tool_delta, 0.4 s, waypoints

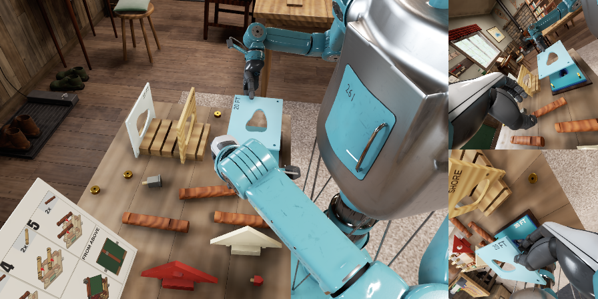R 90 595 796, 2 3 -100, -2 100 3, 0, tips 17 39 124, 21 53 125, 4 53 124. L 8 516 431, -6 98 18, 31 19 -93, 43, tips 15 -18 124, 21 -76 125, 4 -76 125. Base. Camera 748, 0 72 69, 100 -1 0

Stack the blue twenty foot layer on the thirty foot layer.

R491537504501501502500t505536481i498477487m501488494 L500500500500500501499t499500500i500500500m500501499 B500500500
